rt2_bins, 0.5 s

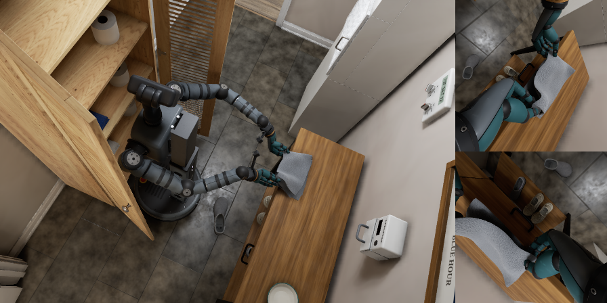R -566 -263 818, -100 3 -9, 10 24 -97, 9, tips 16 36 123, 21 60 125, 4 60 124, -13 57 122, -28 59 109. L -561 -78 883, -98 -11 -17, -20 51 84, 1, tips 14 -37 125, 22 -52 126, 4 -53 126, -13 -47 122, -27 -49 110. Camera -346 549 2402, 4 -39 -92, -91 -39 13

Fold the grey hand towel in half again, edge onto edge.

0 128 128 128 128 128 128 255 127 130 128 128 126 128 128 127 127 128 126 128 128 126 128 119 139 89 128 134 126 255 128 128 128 128 128 128 128 128 128 128 128 128 128 128 128
